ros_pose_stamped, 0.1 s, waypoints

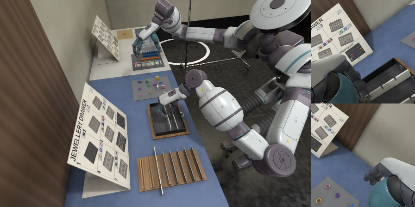R 746 -274 234, 0 0 -100, 100 0 0, 119, tips 21 -13 152, 30 130 154, 6 130 155. L 756 94 58, 8 2 -100, -99 14 -8, 0, tips 22 -48 152, 30 -66 154, 6 -67 154. Base. Camera 966 719 742, -17 -71 -68, -96 28 -5
right_pose: {position: {x: 0.7461, y: -0.2740, z: 0.2341}, orientation: {x: 0.707, y: 0.707, z: 0.000, w: 0.000}}
right_gripper: {position: 0.1190}
right_thumb: {thumb_x: 0.0213, thumb_y: -0.0135, thumb_z: 0.1519}
right_index: {index_x: 0.0300, index_y: 0.1296, index_z: 0.1536}
right_middle: {middle_x: 0.0057, middle_y: 0.1302, middle_z: 0.1545}
left_pose: {position: {x: 0.7563, y: 0.0938, z: 0.0585}, orientation: {x: -0.656, y: 0.754, z: -0.020, w: 0.035}}
left_gripper: {position: 0.0000}
left_thumb: {thumb_x: 0.0215, thumb_y: -0.0476, thumb_z: 0.1525}
left_index: {index_x: 0.0300, index_y: -0.0662, index_z: 0.1544}
left_middle: {middle_x: 0.0062, middle_y: -0.0665, middle_z: 0.1543}
base: {forward: 0.0000, left: 0.0000, turn_left: 0.000}

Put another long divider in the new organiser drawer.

right_pose: {position: {x: 0.7462, y: -0.2742, z: 0.2340}, orientation: {x: 0.707, y: 0.707, z: 0.000, w: 0.000}}
right_thumb: {thumb_x: 0.0213, thumb_y: -0.0134, thumb_z: 0.1520}
right_index: {index_x: 0.0300, index_y: 0.1295, index_z: 0.1536}
left_pose: {position: {x: 0.7569, y: 0.0914, z: 0.0566}, orientation: {x: -0.659, y: 0.751, z: -0.014, w: 0.031}}
left_gripper: {position: 0.0006}
left_thumb: {thumb_x: 0.0224, thumb_y: -0.0591, thumb_z: 0.1487}
left_index: {index_x: 0.0296, index_y: -0.0593, index_z: 0.1519}
left_middle: {middle_x: 0.0057, middle_y: -0.0639, middle_z: 0.1532}
base: {forward: 0.0005, left: -0.0002, turn_left: 0.000}
